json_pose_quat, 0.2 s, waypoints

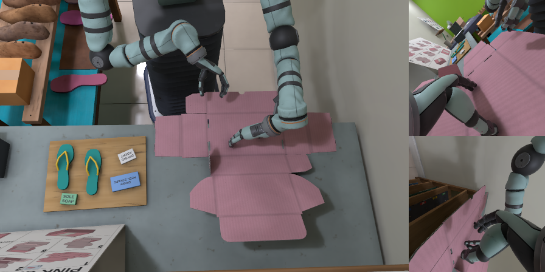R 397 51 57, 78 -17 -60, 21 98 0, 49, tips 13 8 104, 18 70 106, 3 70 105. L 556 134 13, 0 -2 -100, -6 100 -2, 81, tips 13 7 103, 18 -89 104, 3 -90 105. Base. Camera 857 -96 981, -33 10 -94, 19 98 4
{"right": {"position": [0.397, 0.051, 0.057], "rotation": [0.446, 0.094, 0.889, -0.047], "gripper": 0.049, "thumb": [0.013, 0.008, 0.104], "index": [0.018, 0.070, 0.106], "middle": [0.003, 0.070, 0.105]}, "left": {"position": [0.556, 0.134, 0.013], "rotation": [0.002, -0.029, 1.000, -0.011], "gripper": 0.081, "thumb": [0.013, 0.007, 0.103], "index": [0.018, -0.089, 0.104], "middle": [0.003, -0.090, 0.105]}, "base": [0.000, 0.000, 0.000]}

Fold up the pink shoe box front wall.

{"right": {"position": [0.363, 0.075, 0.033], "rotation": [0.475, 0.092, 0.874, -0.051], "gripper": 0.048}, "left": {"position": [0.557, 0.135, 0.005], "rotation": [-0.002, -0.033, 0.999, -0.001], "thumb": [0.014, 0.006, 0.103], "index": [0.018, -0.090, 0.104], "middle": [0.002, -0.088, 0.106]}}
